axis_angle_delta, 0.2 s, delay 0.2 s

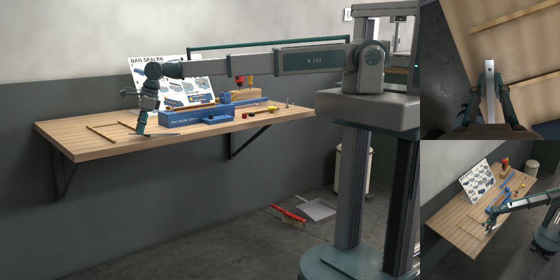R 700 -490 854, 30 -8 -95, -27 -96 0, 17. Base. Camera 1324 870 1227, -55 -79 -27, -82 57 -1

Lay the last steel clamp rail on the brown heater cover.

position: -3.2 -0.8 5.2; rotation: -0.74 0.48 0.48 3.2; gripper: 0.8
base: 0.0 0.0 0.0
